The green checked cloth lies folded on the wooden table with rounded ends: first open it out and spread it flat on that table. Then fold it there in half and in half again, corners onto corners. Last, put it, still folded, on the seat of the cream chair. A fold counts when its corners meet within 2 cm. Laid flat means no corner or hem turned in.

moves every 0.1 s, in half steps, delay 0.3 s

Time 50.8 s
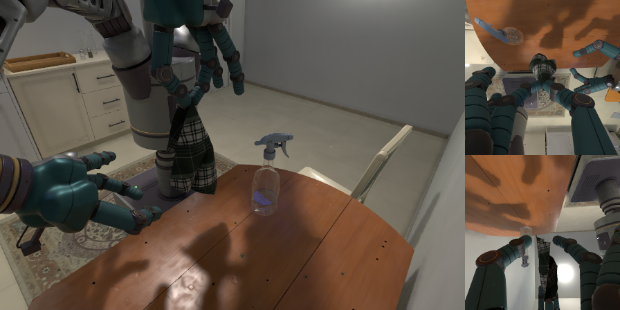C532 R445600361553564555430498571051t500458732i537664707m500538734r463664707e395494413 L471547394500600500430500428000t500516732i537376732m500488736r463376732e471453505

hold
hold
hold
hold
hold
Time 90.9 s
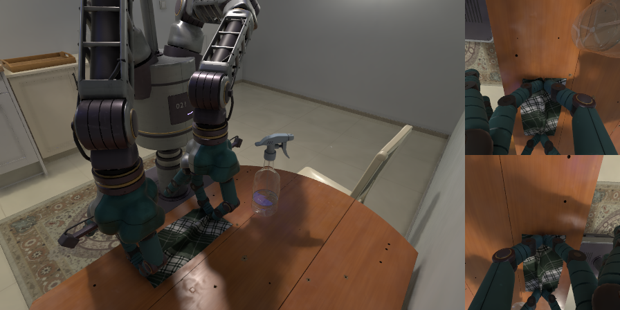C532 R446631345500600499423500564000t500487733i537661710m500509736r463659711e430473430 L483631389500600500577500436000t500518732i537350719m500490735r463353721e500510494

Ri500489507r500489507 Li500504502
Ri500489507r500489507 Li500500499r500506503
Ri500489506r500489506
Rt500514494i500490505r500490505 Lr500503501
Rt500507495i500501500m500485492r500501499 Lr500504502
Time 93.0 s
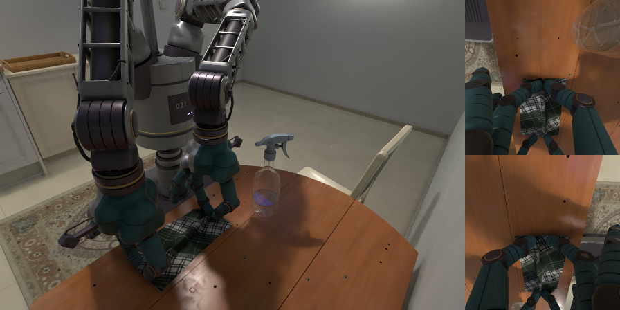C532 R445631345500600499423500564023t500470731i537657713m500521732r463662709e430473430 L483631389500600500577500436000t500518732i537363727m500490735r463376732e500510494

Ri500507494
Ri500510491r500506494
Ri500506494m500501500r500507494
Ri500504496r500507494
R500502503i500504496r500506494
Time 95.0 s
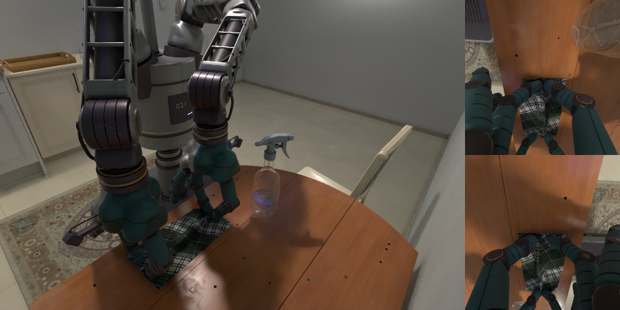C532 R447631346500600499423500564024t500472732i537659712m500524734r463664707e430473431 L483631389500600500577500436000t500518732i537363727m500490735r463376732e500510494

Rt500504500m500495500
Rt500504500m500495500
Rt500504500m500495500
Rt500504501m500495500
Rt500504501m500495500
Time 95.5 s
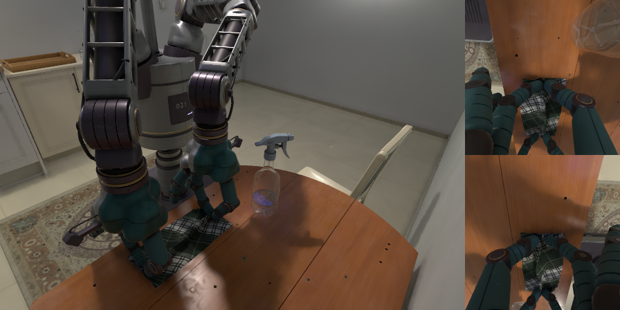C532 R447631346500600499423500564009t500478731i537659712m500516735r463664707e430473431 L483631389500600500577500436000t500518732i537363727m500490735r463376732e500510494

Rt500504500m500495500
Rt500505500m500495500
Rt500505500m500494500
Rt500501500m500498499
Rt500506498i500504496m500490496r500497502
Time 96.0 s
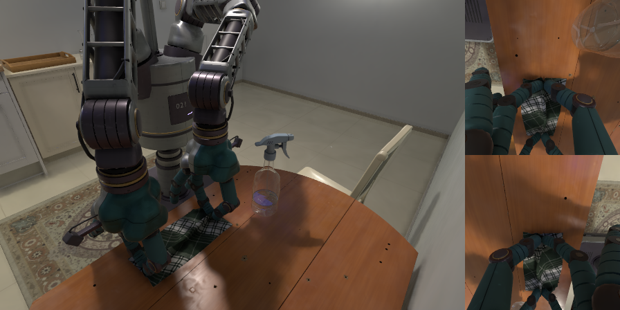C532 R447631346500600499423500564000t500483732i537659712m500510735r463664707e430473431 L483631389500600500577500436000t500518732i537363727m500490735r463376732e500510494

Rt500511495i500499501m500483492r500491507
Rt500515494i500494505m500477490r500490508
Ri500491507r500490508
Rt500514494i500490507r500490507
Ri500493505r500489507
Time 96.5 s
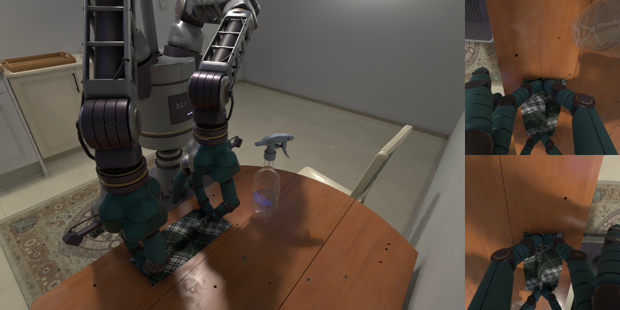C532 R447631346500600499423500564000t500484732i537655715m500510736r463657712e430473431 L483631389500600500577500436000t500518732i537363727m500490735r463376732e500510494

Ri500497502r500489507
Ri500501499r500489507
Rr500489506 L500504506
R499494504r500489506 L500494506
R499484504i500504497r500489505 L499484504500500500500
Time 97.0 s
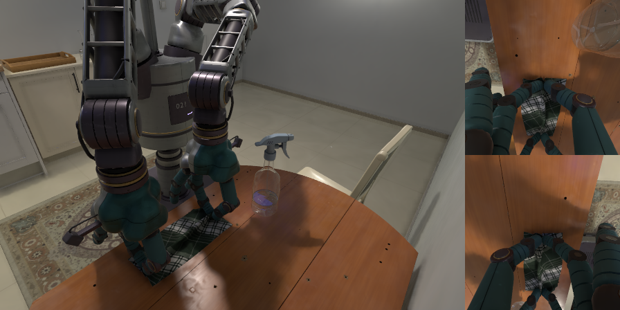C532 R447631346500600499423500564000t500484732i537640725m500510736r463642723e430473431 L483631389500600500577500436000t500518732i537363727m500490735r463376732e500510494

R499472504r500492504 L499472504
R499462504r500494503e489482503 L497464506
R499464504e489484503 L497464506
R497470506e493490501 L499470504
R499484504e500498500 L499484504
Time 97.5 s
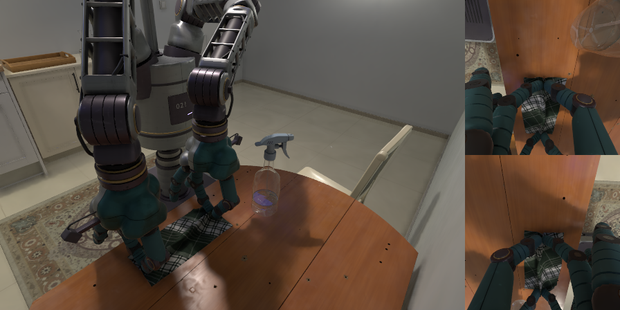C532 R446626346500600499423500564000t500484732i537635729m500510736r463626731e429469432 L483627390500600500577500436000t500518732i537363727m500490735r463376732e501506495

Re500504497 L500494503
hold
hold
R500500503500498500500
R500498503
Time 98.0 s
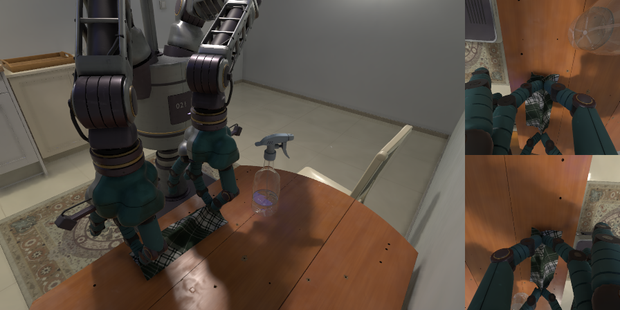C532 R446622346500600499423500564000t500484732i537635729m500510736r463624732e428467433 L482622390500600500577500436000t500518732i537363727m500490735r463376732e501504496

hold
R501504504
R501514507
R501524510
R498530507
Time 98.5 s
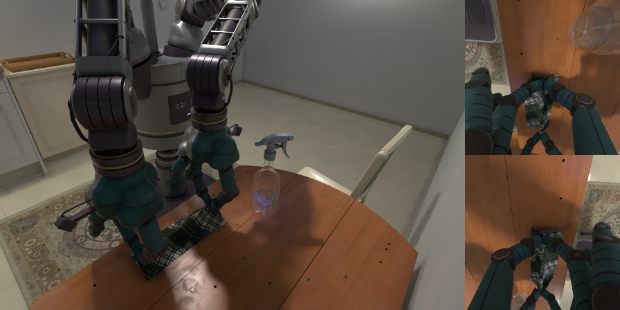C532 R446622346500600500423500563000t500484732i537635729m500510736r463624732e428467433 L482622390500600500577500436000t500518732i537363727m500490735r463376732e501504496

R500526506t500513494m500480490r500503499
R500518503t500506496i500519487m500491494r500517492
R501512501t500496499i500526481m500505498r500526485
R500508503t500493500i500524482m500511499r500531480
R500506503t500498500i500511491m500506500
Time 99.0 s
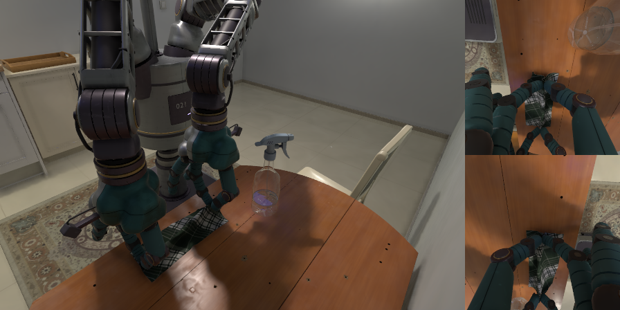C532 R446629347500600500423500563000t500484732i537638727m500510735r463630730e429470431 L482622390500600500577500436000t500518732i537363727m500490735r463376732e501504496

R500504503t500494501i500506494m500508501r500514489
R500504503t500491500i500504496m500510500
R500506503t500485500m500515500
R499506501t500483500m500517500
Rt500482500m500518500
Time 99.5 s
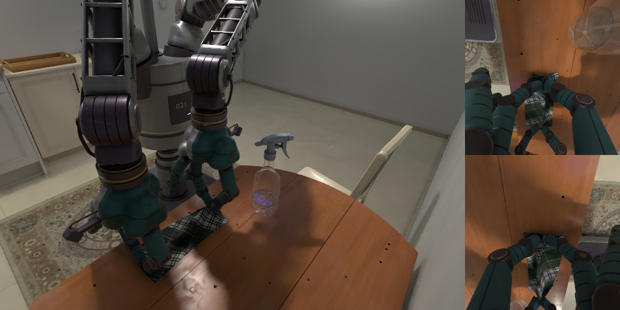C532 R446630347500600500423500563013t500478732i537661709m500519734r463662709e429471431 L482622390500600500577500436000t500518732i537363727m500490735r463376732e501504496

Rt500480500m500518500
Rt500480500m500514500
Rt500484499m500508500
Rt500489499
Rt500497500
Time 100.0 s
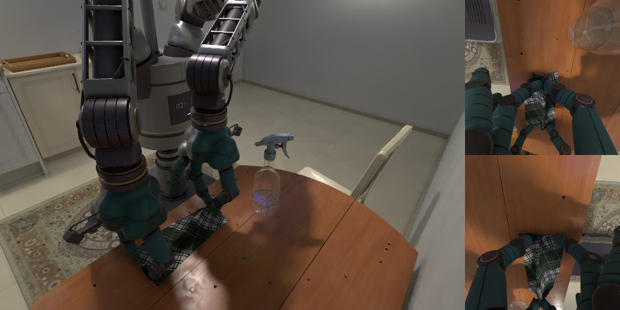C532 R446631347500600500423500563064t500453732i537664707m500546734r463664707e429472431 L482622390500600500577500436000t500518732i537362727m500490735r463376732e501504496

Rt500503500m500496500
Rt500509499i500493506m500490498r500496503
Rt500513499i500490508m500483497r500491507
Rt500512499i500490508m500485497r500490508
Rt500499501i500506495m500509502r500505495
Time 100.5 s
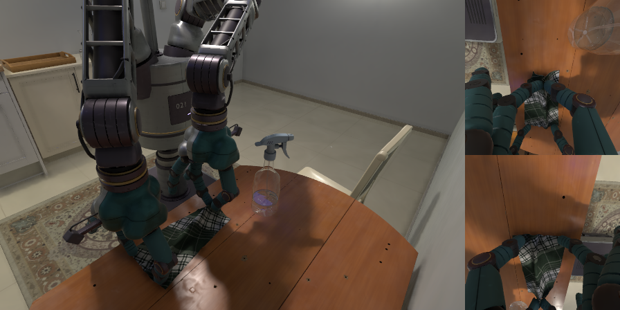C532 R446631347500600500423500563078t500443731i537663707m500549734r463664707e429472431 L482622390500600500577500436000t500518732i537362727m500490735r463376732e501504496

Rt500494501m500515503
Rr500508493
hold
Rm500502500
hold
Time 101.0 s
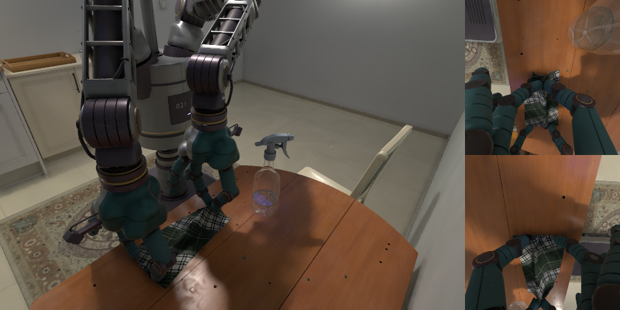C532 R446631347500600500423500563071t500449731i537662708m500548734r463662708e429472431 L482622390500600500577500436000t500518732i537362727m500490735r463376732e501504496

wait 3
R500498503
R500494503
R500488503
R499486504
R500488503
hold
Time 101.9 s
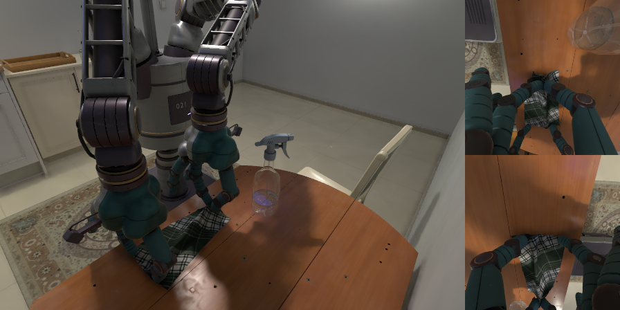C532 R446630347500600500423500563076t500447732i537664707m500551735r463664706e429471431 L482622390500600500577500436000t500518732i537362727m500490735r463376732e501504496

hold
hold
hold
hold
hold
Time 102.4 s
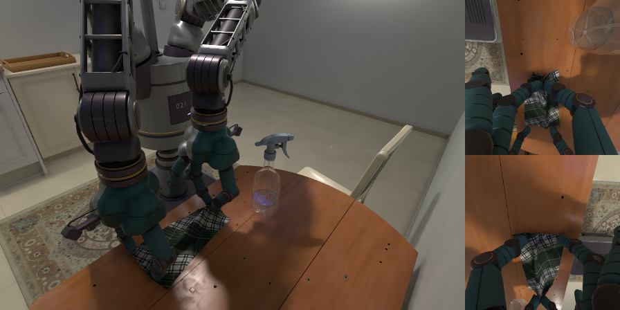C532 R446629347500600500423500563076t500447732i537664707m500551735r463664706e429470431 L482622390500600500577500436000t500518732i537362727m500490735r463376732e501504496

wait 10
R506492503t500503500m500496500
R511486500t500509500m500491500
R516484499t500512500m500488500
R513492499t500512500m500488500
R508498500t500512500m500488500
Rt500511500m500488500
Rt500511500m500488500
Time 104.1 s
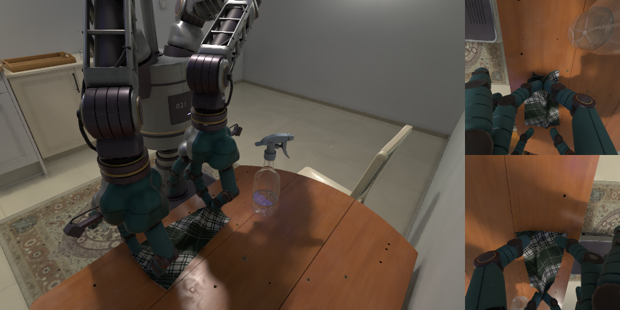C532 R449626347500600500423500564053t500457732i537664707m500539735r463664706e430470432 L482622390500600500577500436000t500518732i537362727m500490735r463376732e501504496

Rt500511500m500489500
Rt500510500m500494500
Rt500504500m500496500
Rt500499500m500498499
Rt500502499i500497502m500493498r500497503
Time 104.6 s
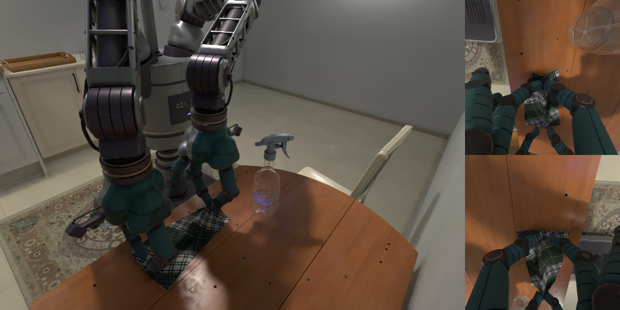C532 R449626346500600500423500563019t500474732i537664707m500522735r463664706e430470432 L482622390500600500577500436000t500518732i537362727m500490735r463376732e501504496

Rt500502500i500501499m500499500r500500501
Rt500502499i500501500m500497499r500499501
Rt500505498i500494505m500493497r500493506
Rt500501501i500499500m500503501r500501499
Ri500504496
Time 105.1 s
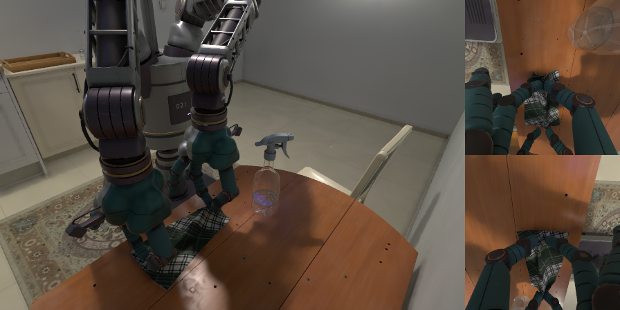C532 R449626346500600500423500563013t500476731i537665706m500518733r463663708e430470432 L482622390500600500577500436000t500518732i537362727m500490735r463376732e501504496

Ri500509492m500506502
R500504503
R500510503i500506494
R500516503i500506494
R500516503
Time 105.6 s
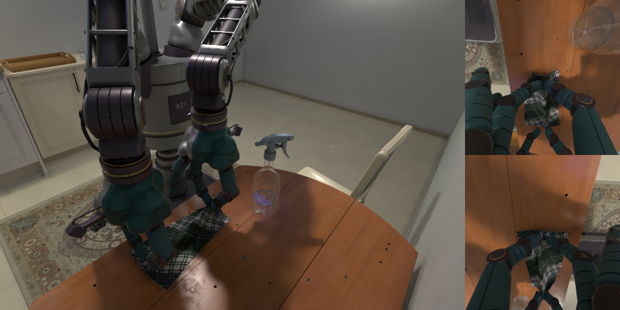C532 R449626346500600500423500563016t500477732i537660711m500521734r463664707e430470432 L482622390500600500577500436000t500518732i537362727m500490735r463376732e501504496

R500512503i500504496
R500510503
R500510503i500504496
R499510504i500504496
Ri500504496
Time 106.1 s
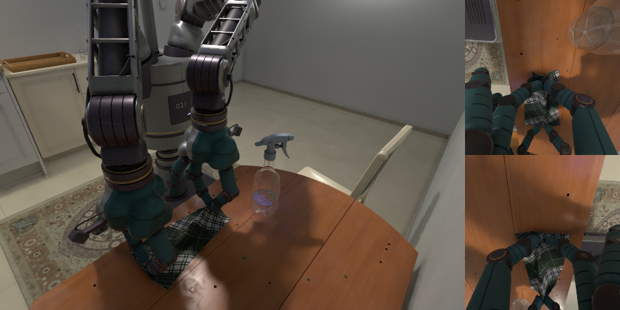C532 R449630346500600500423500563016t500477732i537658712m500521734r463664707e431473431 L482622390500600500577500436000t500518732i537362727m500490735r463376732e501504496

R499502504i500504496
Ri500504496
Ri500504496
Ri500504497
Ri500505495
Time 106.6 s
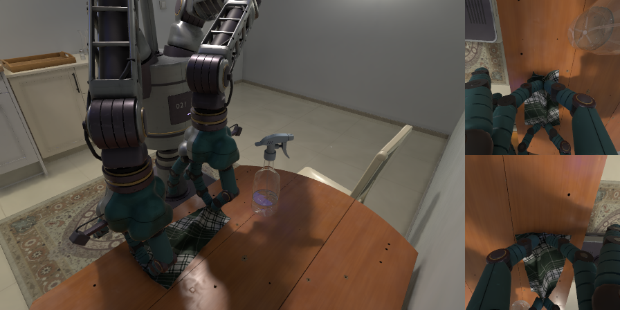C532 R449631346500600499423500563016t500477732i537655715m500521734r463664707e431473431 L482622390500600500577500436000t500518732i537362727m500490735r463376732e501504496

Ri500507494
Rt500499499i500506494
Ri500507494
hold
Rt500499500
Rt500498501i500507493
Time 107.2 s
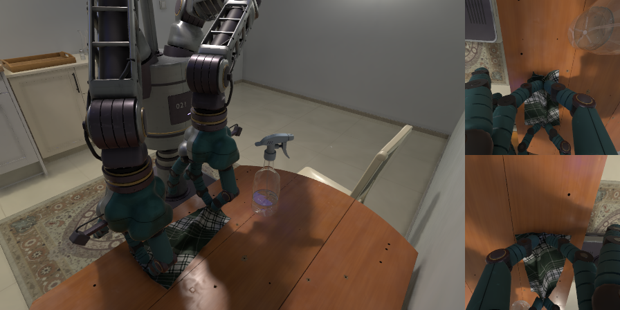C532 R449631346500600499423500563016t500477731i537655714m500521734r463664707e431473431 L482622390500600500577500436000t500518732i537362727m500490735r463376732e501504496

Rt500501500i500505495m500496499r500498502
Rt500504499i500500499m500491497r500490508
Rt500506498i500495504m500489496
Ri500492506m500493498r500490508
Rt500502500i500494505m500499500r500490507
Rt500500501i500498501m500503502r500490507
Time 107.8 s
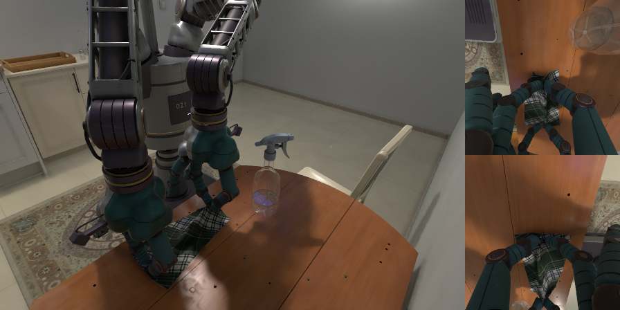C532 R449631346500600500423500563009t500478731i537654716m500515733r463658712e431473431 L482622390500600500577500436000t500518732i537362727m500490735r463376732e501504496

R500492503t500499501i500504497m500504502r500489507
R500486503t500500501i500506495m500502501r500494504
R500482503t500504499i500502498m500494498r500498501
R499484504t500508497i500497502m500488495r500496503
R496488504t500498501i500515488m500503502r500522483
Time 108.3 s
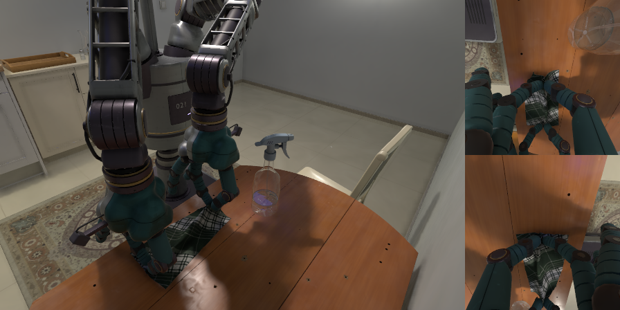C532 R449631346500600500423500563005t500480731i537647721m500514733r463643722e431472431 L482622390500600500577500436000t500518732i537362727m500490735r463376732e501504496

R496492504t500497502m500508504r500523483
Rm500508503r500518486
R500502503t500499501r500506495
R500506503i500502498
R500508503r500501499
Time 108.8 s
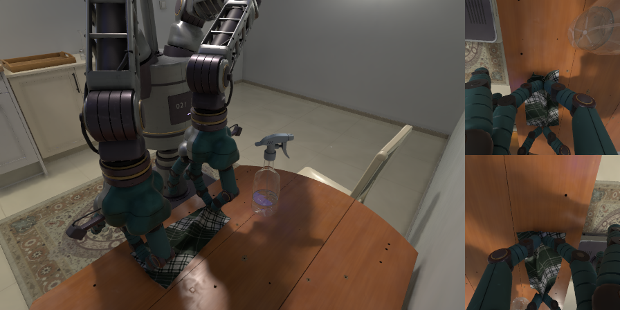C532 R448628347500600499423500563005t500481731i537661709m500515734r463661709e430470432 L482622390500600500577500436000t500518732i537362727m500490735r463376732e501504496

R500510503
R500510503
R500512503
R500510503
R500508503
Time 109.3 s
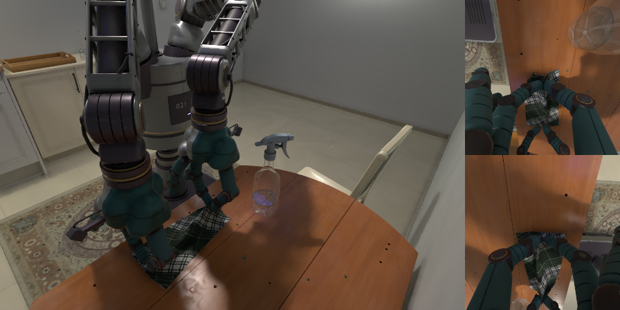C532 R448630347500600500423500563008t500480732i537664706m500517735r463664707e430472431 L482622390500600500577500436000t500518732i537362727m500490735r463376732e501504496

hold
hold
hold
hold
hold
hold
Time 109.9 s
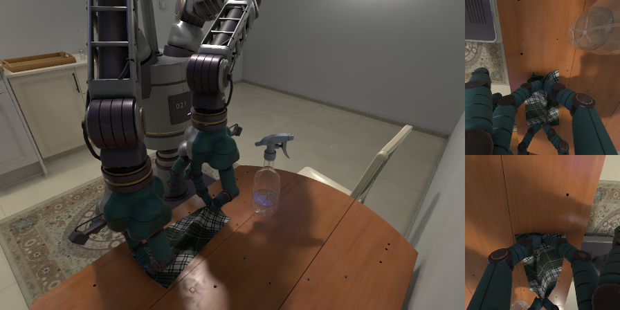C532 R448631347500600500423500563008t500481732i537664706m500517734r463664706e431473431 L482622390500600500577500436000t500518732i537362727m500490735r463376732e501504496

hold
hold
hold
Rt500499501
hold
hold
hold
hold
hold
hold
Rt500498500
hold
hold
hold
hold
hold
hold
Rt500499501
hold
hold
hold
Rt500498501
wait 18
Rt500496501m500502500
Rt500489501m500507500
Rt500482501m500512500
R500500503t500475500m500516500
Rt500472499m500517500
Rt500477499
Rt500485499m500506500
Rt500489499m500499500
